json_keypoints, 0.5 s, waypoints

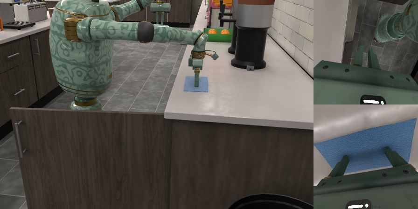R 627 -80 885, 0 0 -100, 2 -100 0, 100. L 386 256 1106, 1 -29 -96, -100 0 -1, 14. Camera 659 -1584 1366, -14 91 -38, 99 16 1
{"right": {"points": [626.6, -80.5, 1004.9, 625.4, -20.2, 885.0, 628.3, -140.3, 884.8]}, "left": {"points": [385.6, 291.4, 1221.1, 369.3, 256.1, 1106.3, 403.6, 256.2, 1106.5]}}

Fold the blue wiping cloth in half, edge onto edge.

{"right": {"points": [626.1, -87.2, 1000.9, 616.3, -27.4, 881.2, 634.8, -146.0, 880.7]}}
